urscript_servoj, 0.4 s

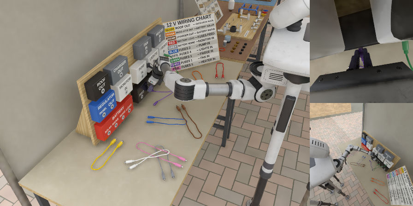R joints -40 97 99 94 103 67 121, 866 -58 68, 40 0 -92, 1 -100 0, 12. Torso joints 657. Base. Camera 145 1166 1051, 39 -69 -61, -88 -46 -4
servoj([-0.7042, 1.6958, 1.7253, 1.6467, 1.8043, 1.1772, 2.1129])
rq_move(227)
set_torso([0.657])
set_base([0.000, 0.000, 0.0000])

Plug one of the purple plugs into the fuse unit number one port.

servoj([-0.7107, 1.6969, 1.7266, 1.6598, 1.8105, 1.1743, 2.1038])
rq_move(255)
